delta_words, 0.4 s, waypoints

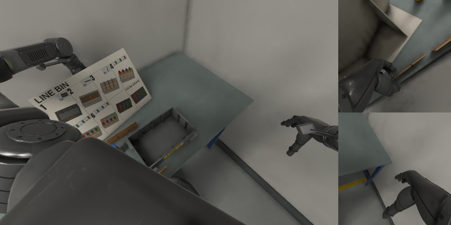R 421 444 194, 0 100 0, 33 0 95, 96, tips 15 -12 123, 21 106 124, 4 106 125, -13 107 122, -28 104 102. L -433 515 536, -23 82 53, -54 -56 63, 24, tips 15 -27 124, 23 -66 125, 6 -66 125, -10 -40 66, -21 -39 60. Base. Head 28 56. Camera 1475, 0 83 56, 100 0 0

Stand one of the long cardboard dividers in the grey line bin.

R right 0 tipaway 0 L down 33 away 1 cw 1 open 1t500500500i500500500m500500500l500500500 B500500500
